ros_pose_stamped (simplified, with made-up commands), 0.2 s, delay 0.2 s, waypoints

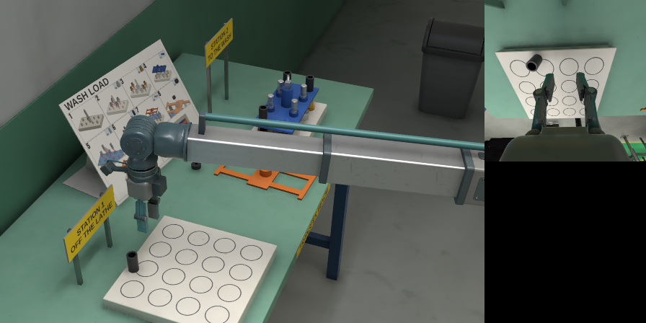R 1008 175 96, 0 0 -100, -8 -100 0, 39. Base. Camera 464 1264 1138, 23 -77 -59, -96 -28 0
pose: {position: {x: 1.0082, y: 0.1754, z: 0.0960}, orientation: {x: 0.999, y: -0.042, z: 0.000, w: 0.001}}
gripper: {position: 0.0390}
base: {forward: 0.0000, left: 0.0000, turn_left: 0.000}

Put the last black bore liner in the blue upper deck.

pose: {position: {x: 1.0249, y: 0.2444, z: 0.0745}, orientation: {x: 0.999, y: -0.039, z: 0.001, w: 0.001}}
base: {forward: -0.0001, left: -0.0006, turn_left: 0.000}
